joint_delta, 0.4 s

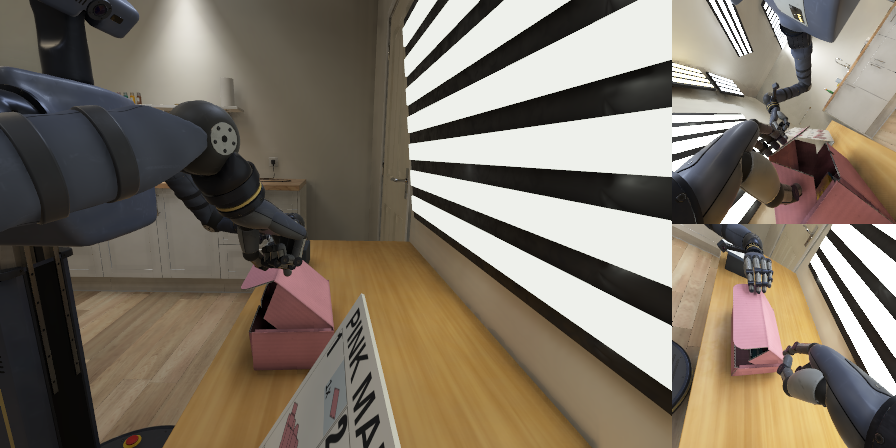R joints 60 65 -57 126 84 -66 0, 429 -184 191, -3 -2 -100, 55 84 -3, 0, tips 33 78 94, 29 110 121, 5 40 64, -10 37 59, -22 37 55. L joints 9 43 -23 107 132 -60 -106, 410 90 138, 24 -81 -54, 26 59 -77, 62, tips 15 -10 124, 21 -88 125, 4 -87 126, -13 -80 122, -28 -82 109. Torso joints 658. Base. Camera 523 -605 376, 1 98 -22, 100 -1 2

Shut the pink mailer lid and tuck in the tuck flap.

R570383460537373378784500t500500500i500500500m500500500r500500500l500500500 L500499500496500499498485t500497500i500504501m500505499r500500500l500500500 T501 B500500500
